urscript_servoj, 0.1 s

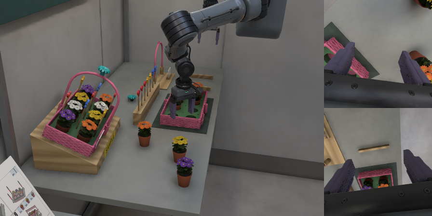R joints 89 104 -101 133 -81 -8 28, 240 -460 282, 0 0 -100, -100 -1 0, 93. L joints 81 52 -124 128 -58 -28 115, 275 241 147, 0 0 -100, 71 71 0, 86. Torso joints 629. Base. Camera 92 1612 834, 18 -88 -43, -98 -21 3
servoj([1.5547, 1.8137, -1.7674, 2.3260, -1.4117, -0.1427, 0.4947]) # right
rq_move(2) # right
servoj([1.4222, 0.9011, -2.1699, 2.2285, -1.0173, -0.4910, 1.9985]) # left
rq_move(23) # left
set_torso([0.629])
set_base([0.000, 0.000, 0.0000])

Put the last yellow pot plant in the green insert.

servoj([1.5541, 1.8124, -1.7679, 2.3258, -1.4119, -0.1439, 0.4960]) # right
servoj([1.3834, 1.1063, -2.1534, 2.2425, -0.9879, -0.5095, 1.7917]) # left
